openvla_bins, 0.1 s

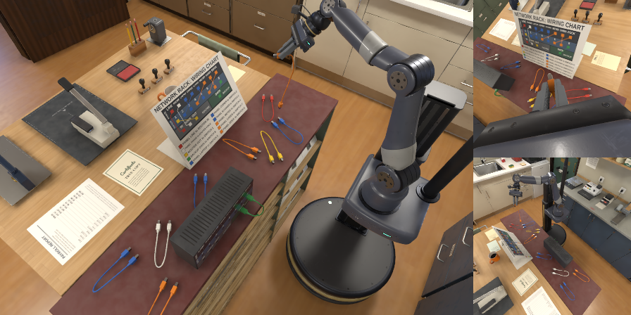R 166 -381 1187, -67 48 57, -9 -81 57, 13. Base. Camera 2005, 0 -58 -82

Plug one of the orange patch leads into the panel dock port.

128 128 128 128 128 128 1 128 128 128
